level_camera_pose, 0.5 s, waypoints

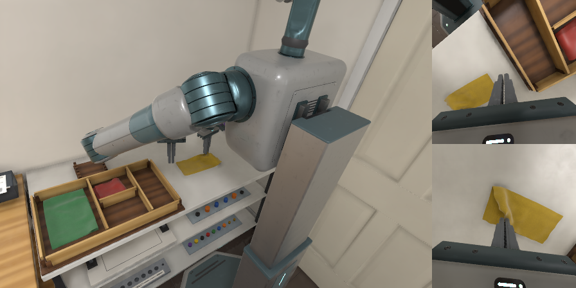R 40 806 1109, 0 100 1, -66 0 -75, 2. L -132 742 918, 1 100 0, -98 1 -20, 4. Base. Camera 855, 7 56 83, 99 -12 0
R510701527500600501434500425002 L467685480501600500402501480004 B500500500

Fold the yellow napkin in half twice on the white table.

R511699521500600500463500407004 L467685480501600500402500480007
